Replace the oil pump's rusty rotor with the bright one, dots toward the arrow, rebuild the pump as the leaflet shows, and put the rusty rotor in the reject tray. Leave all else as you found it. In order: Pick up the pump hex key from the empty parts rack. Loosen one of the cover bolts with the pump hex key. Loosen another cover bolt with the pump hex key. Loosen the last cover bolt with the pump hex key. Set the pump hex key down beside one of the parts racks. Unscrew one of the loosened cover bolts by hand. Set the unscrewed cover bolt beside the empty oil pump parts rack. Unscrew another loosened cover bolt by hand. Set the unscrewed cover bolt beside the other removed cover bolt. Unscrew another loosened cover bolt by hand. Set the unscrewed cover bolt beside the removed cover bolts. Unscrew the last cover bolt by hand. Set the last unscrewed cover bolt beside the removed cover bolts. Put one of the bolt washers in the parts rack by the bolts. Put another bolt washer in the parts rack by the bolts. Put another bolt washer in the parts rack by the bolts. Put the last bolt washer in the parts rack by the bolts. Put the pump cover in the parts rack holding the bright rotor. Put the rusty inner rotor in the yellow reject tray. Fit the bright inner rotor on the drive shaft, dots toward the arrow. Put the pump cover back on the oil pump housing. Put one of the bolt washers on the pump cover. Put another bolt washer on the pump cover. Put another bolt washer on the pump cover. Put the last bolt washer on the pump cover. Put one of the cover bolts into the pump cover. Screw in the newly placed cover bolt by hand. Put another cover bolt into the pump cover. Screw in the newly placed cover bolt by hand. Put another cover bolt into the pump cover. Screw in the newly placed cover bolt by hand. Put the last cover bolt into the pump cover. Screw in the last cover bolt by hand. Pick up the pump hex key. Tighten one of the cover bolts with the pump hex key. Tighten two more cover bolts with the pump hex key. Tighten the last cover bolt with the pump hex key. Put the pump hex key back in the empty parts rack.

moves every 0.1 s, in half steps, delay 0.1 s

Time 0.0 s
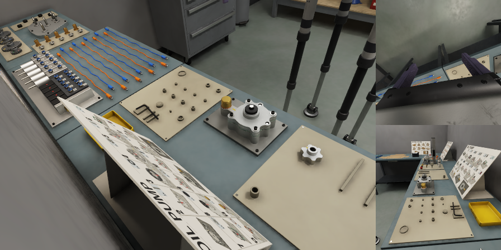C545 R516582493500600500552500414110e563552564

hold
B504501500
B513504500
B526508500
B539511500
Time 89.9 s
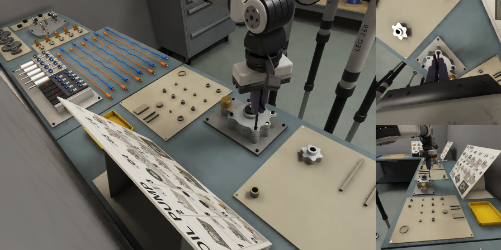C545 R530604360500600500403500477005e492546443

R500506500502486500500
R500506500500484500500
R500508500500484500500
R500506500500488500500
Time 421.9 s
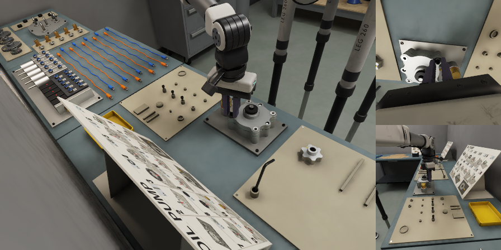C545 R516618375500600500417500556015e492548462

R502500500502606500500
R500500500500606500500
R500500500500608500500
R500500500500608500500e504486498
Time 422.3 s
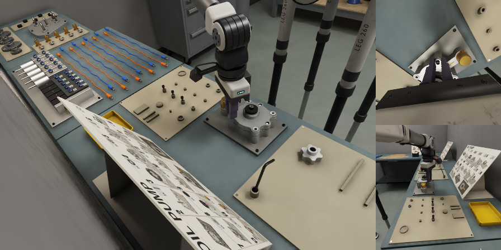C545 R516618376501600500483500599015e492544461

R500500500500608500500
R500500500500596500500
R500500500500576500500
R500500500500546500500
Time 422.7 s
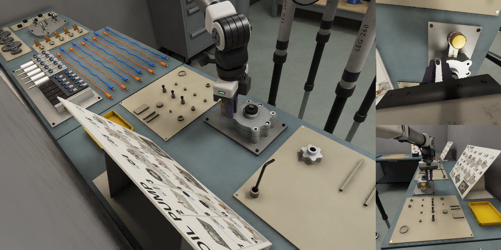C545 R516618376500600500555500584015e493541461

R502500500500518500500
hold
R500500500
R500500500500500500494
hold
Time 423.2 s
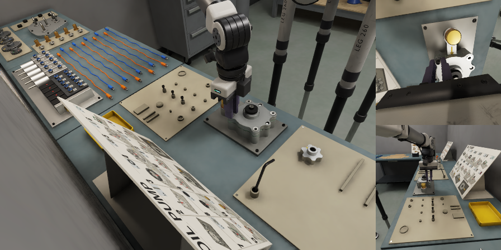C545 R516618376500600500566500575015e494539461

R500500500
R500500500500500500504
R500500502502500500504
hold
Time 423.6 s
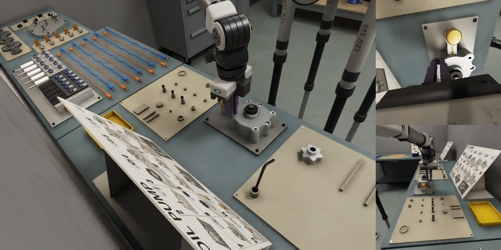C545 R516618375500600499566500575009e494539461

hold
hold
hold
R500500502500484500500
R500500502500460500500
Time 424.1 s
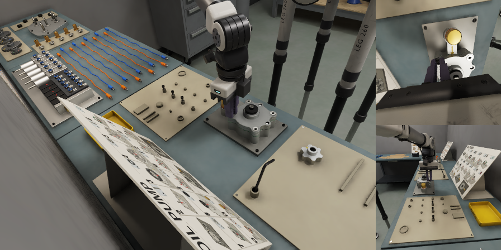C545 R516618375500600500566500575009e494539460

R500500502500432500500
R500500502500408500500e494524504
R500500502500396500500
R500500502500392500500
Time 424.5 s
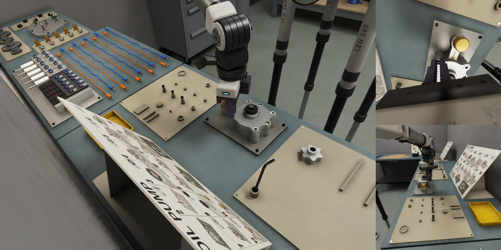C545 R516618375500600500525500597009e493542461

R500500502500392500500
R500500502500392500500
R500500502500390500500
R500500502502390500500e496522502
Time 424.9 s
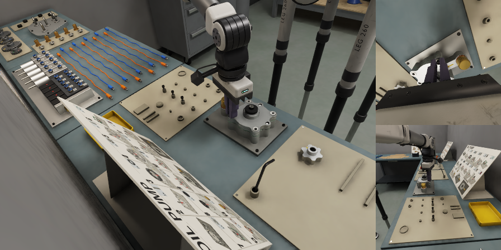C545 R516618375500600500448500585009e492546461

R500500502502390500500
R500500502500392500500
R500500502500392500500
R500500502500390500500
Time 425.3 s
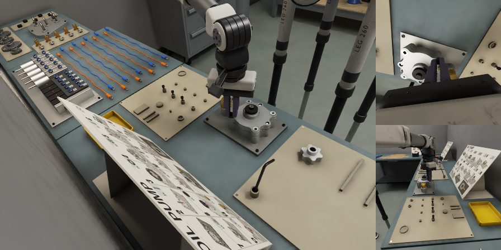C545 R516618375500600500402500520009e492550462

R500500502500390500500
R500500502500392500500
R500500502500392500500
R500500502500390500500
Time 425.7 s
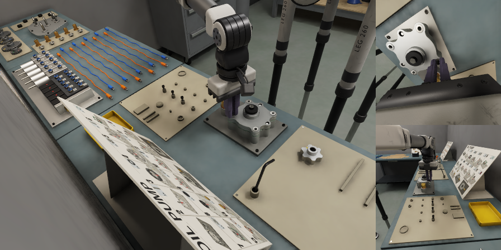C545 R516618375500600500418500443009e491552462

R500500502500390500500
R500500502500390500500
R500500502500392502500
R500500502500392502500e498516498
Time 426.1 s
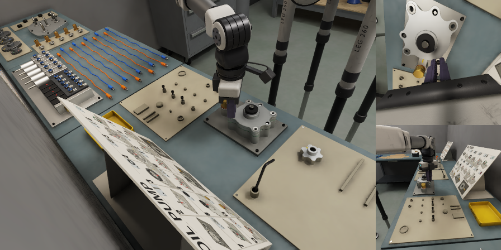C545 R516618375500600499486500401009e491555462

R498500502502390500500
R498500502502390500500
R498500502500392500500
R498500502500392500500
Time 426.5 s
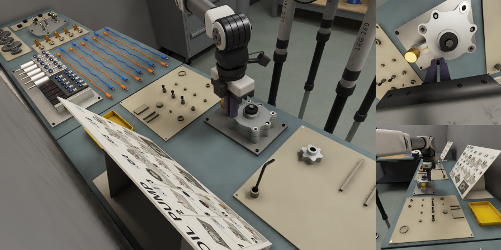C545 R516618375500600500562500422009e491557462

R500500502500406500500e500512498
R500500500500424502500
R500500500500452502500
R500500500502480500500
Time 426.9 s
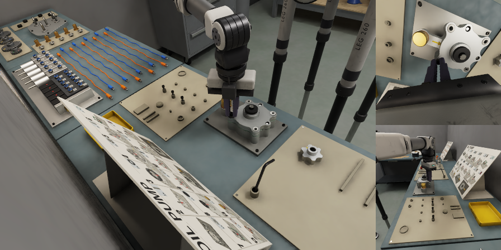C545 R516618375500600499598500480009e491559462

hold
R500500500500500500500
R500500500500500500515
R500500500500500500506
hold
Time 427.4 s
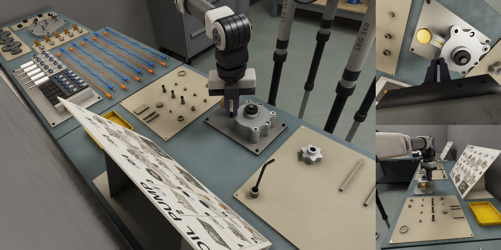C545 R516618375500600500599500489009e490559462

hold
R500500500500500500493
R500500500500500500494
hold
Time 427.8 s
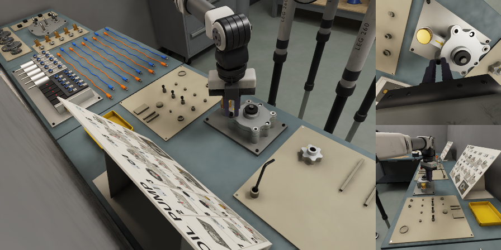C545 R516618375500600500599500489015e490559462

R500500500500516500500
R500498500500540500500
R498498502500568500500
R498500502500590500500
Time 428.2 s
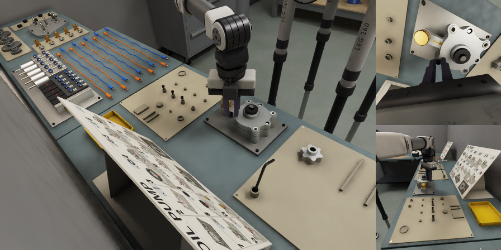C545 R516618375500600500597500475015e490559462

R500502500500604500500
R502500498500608500500
R502498498500608500500e500498498
R500500500500606500500
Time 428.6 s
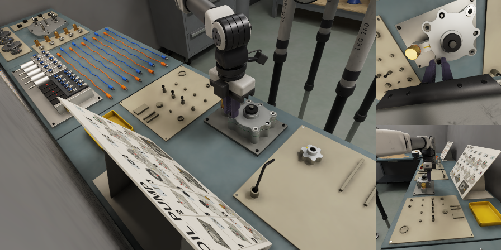C545 R516618375500600500555500416016e491557462

R500500500500608500500
R500500500500608500500
R500500500500608500500
R500500502500608500500
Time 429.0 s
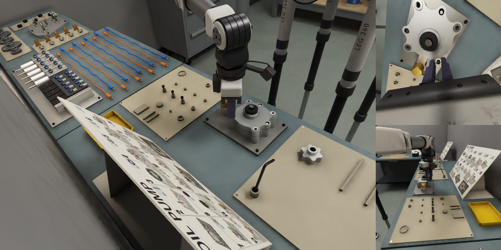C545 R516618375500600500477500403016e491555462

R500500502500608500500
R500500500500606500500e500496500
R500500500500606500500
R500500500500608500500
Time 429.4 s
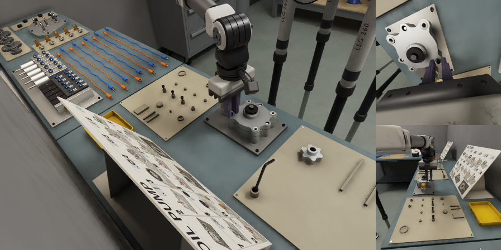C545 R516618375500600500414500450016e491553462

R500500500500608500500
R500500500500608500500
R500500500500608500500
R500500500500608500500e502492498
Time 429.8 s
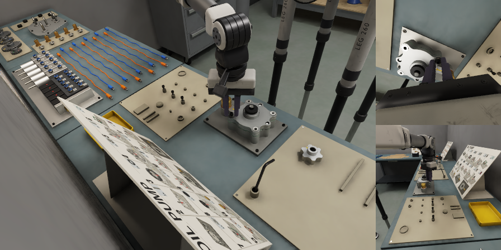C545 R516618375500600500404500528016e491551462

R500500500500608500500
R500500500500608500500
R500500500502606500500
R500500500502606500500
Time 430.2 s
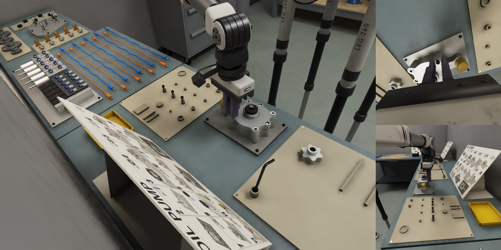C545 R516618375500600500455500589016e492548462

R500498500500608500500e502490500
R500498500500608500500
R500500500500596500500
R500502500500576500500
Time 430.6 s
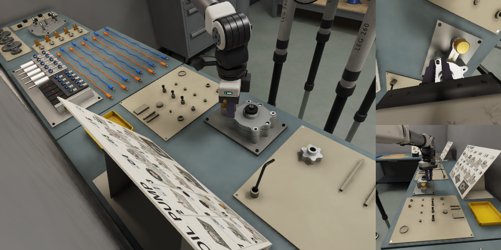C545 R516618376501600500533500594016e492545461

R500502500500546500500
R500500500500518500500
R500498500500504500500
hold
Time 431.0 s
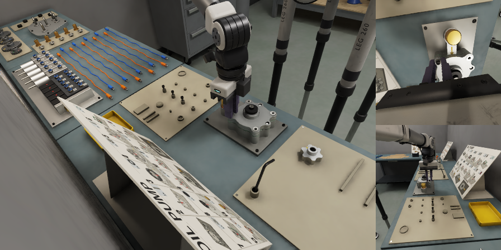C545 R516618376500600500566500575016e493543461

R500500500500500500494
hold
hold
R502500500500500500497
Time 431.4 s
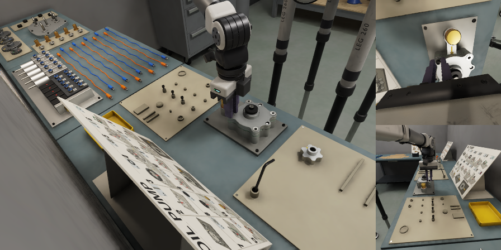C545 R516618375500600500566500575010e493543461

hold
R500500500500500500497
hold
R502500500500484500500
R502500500500460500500
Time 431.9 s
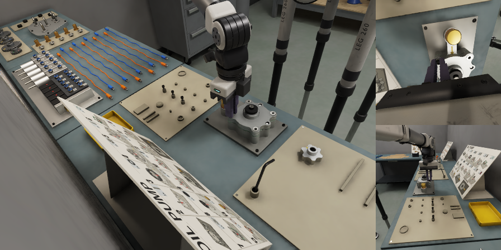C545 R516618375500600500566500575009e493543461

R502500500500432500500
R500500500500408500500
R500500500500396500500e496522502
R500500502500392500500
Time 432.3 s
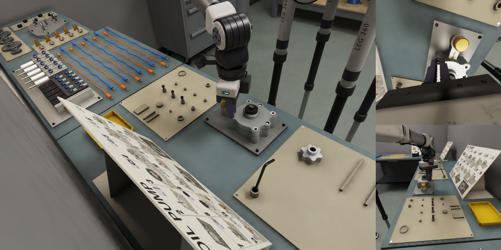C545 R516618375500600500525500597009e492545461

R500500502500392500500
R500500502500392500500
R500500502502392500500
R500500502502392500500
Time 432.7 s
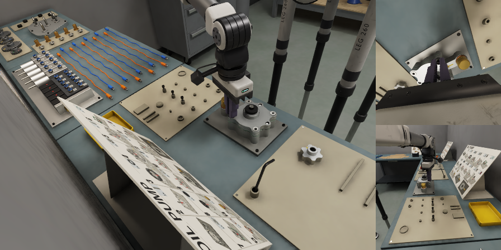C545 R516618375500600500447500585009e492549462

R500500502500392500500
R500500502500392500500
R500500504500392500500e498518502
R500500504502392500500
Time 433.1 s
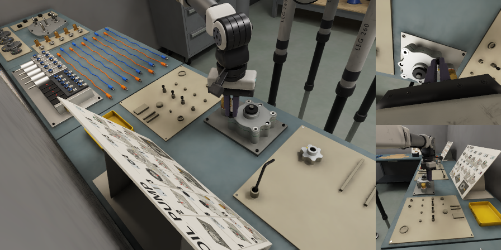C545 R516618375500600500402500519009e491551462

R498500504502394500500
R500500504500394500500
R498500504500392500500
R498500504502392500500
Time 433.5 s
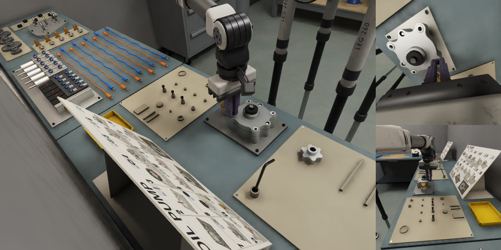C545 R516618375500600499418500442009e491554462

R498500504502392500500
R498500502502392500500e500514500
R498500502500394502500
R498500502500394502500
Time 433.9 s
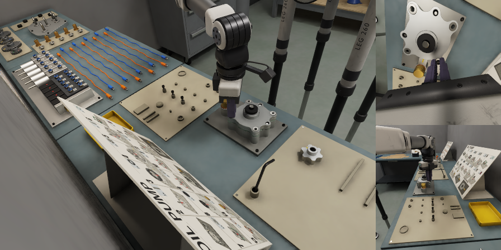C545 R516618375500600500486500401009e491556462

R498500502502392500500
R498500502502392500500
R498500502500392500500
R498500502500392502500
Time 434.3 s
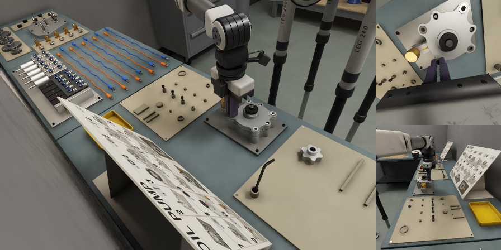C545 R516618375501600500562500422009e491558462

R498500502500406502500
R498500500500426500500
R498500500500452500500
R500500500500480500500
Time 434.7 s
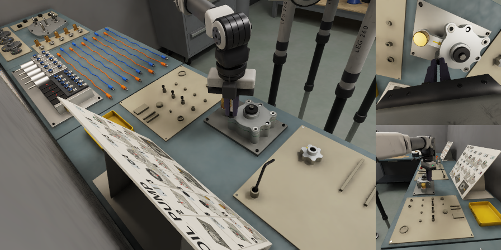C545 R516618375500600500598500480009e491559462

hold
hold
R498500500500500500507
hold
hold
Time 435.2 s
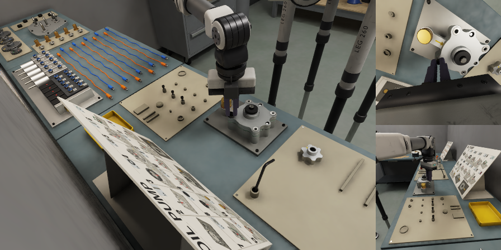C545 R516618375501600500599499489009e491559463

R500500500
R500500500500506500500
R500500500500528500500
R500500500500554500500
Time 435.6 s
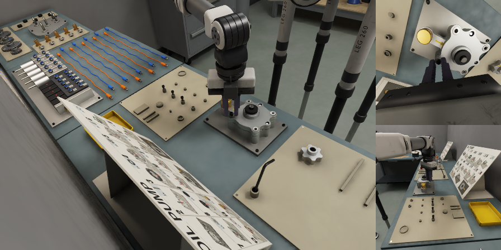C545 R516618375501600499599499485016e491559463

R502500500502580500500
R502500500502598500500
R500500500500606500500
R500500500500608500500
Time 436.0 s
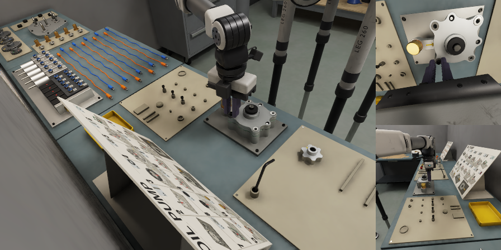C545 R516618375500600500571500429016e491557462

R500500502500608500500
R500500500500608500500e500494500
R500500500500608500500
R502502500500606500500
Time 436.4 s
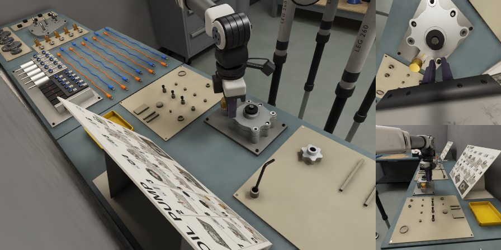C545 R516618375500600500497500400016e491555462

R502502500500606500500
R500500500500608500500
R500500500500608500500
R500500500500608500500
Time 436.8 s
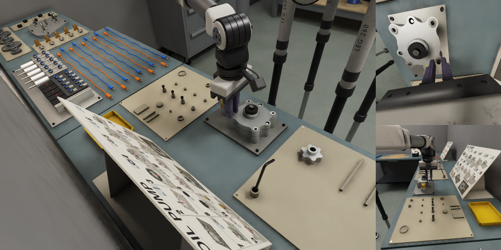C545 R516618375500600500425500433016e491552462

R498500500500608500500
R498500500500608500500
R500500500500608500500
R500500500502608500500
